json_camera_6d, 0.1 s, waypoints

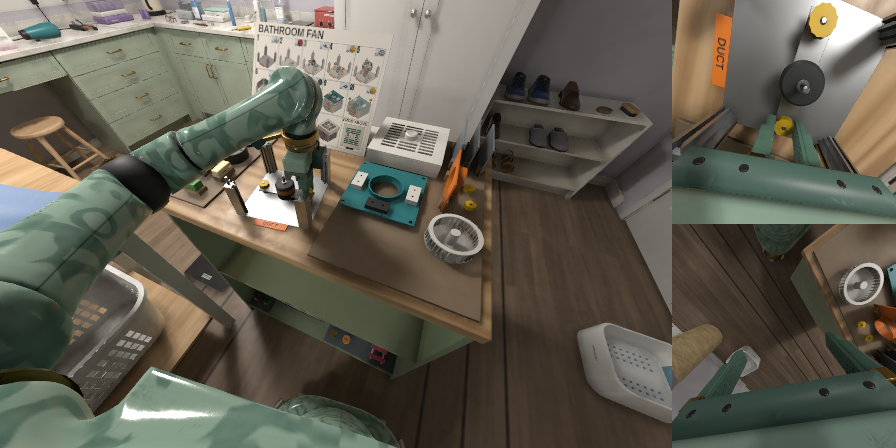R 423 -9 198, 0 63 78, -72 -54 44, 110. L -69 -81 538, 0 63 77, 18 -76 62, 24. Base. Head 14 51. Camera 1261, 0 -63 -78
{"right": {"position": [0.423, -0.009, 0.198], "rotation": [-0.697, 0.557, -0.451, -0.717, -0.540, 0.441], "gripper": 0.110}, "left": {"position": [-0.069, -0.081, 0.538], "rotation": [-0.984, -0.139, 0.110, 0.177, -0.762, 0.622], "gripper": 0.024}, "base": [0.000, 0.000, 0.000], "head": [0.249, 0.887]}

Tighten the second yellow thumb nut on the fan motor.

{"right": {"position": [0.424, -0.009, 0.199], "rotation": [-0.697, 0.557, -0.451, -0.717, -0.540, 0.441], "gripper": 0.110}, "left": {"position": [-0.069, -0.082, 0.538], "rotation": [-0.976, -0.171, 0.137, 0.219, -0.755, 0.618], "gripper": 0.022}, "base": [0.000, 0.000, 0.000], "head": [0.249, 0.887]}
